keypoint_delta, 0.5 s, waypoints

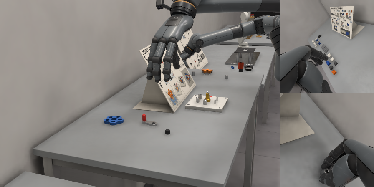R 200 532 1969, 0 100 0, -100 0 1, 9, tips 17 30 124, 24 56 125, 6 56 125, -13 40 67. L 57 219 870, 0 100 0, 53 0 85, 96, tips 17 13 122, 29 -106 123, 6 -107 125, -18 -107 121. Camera 1373, -1 31 95, 100 3 0

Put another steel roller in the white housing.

R527483493488500501507499502t501515495i499494497m500495496r500500495 L500500500
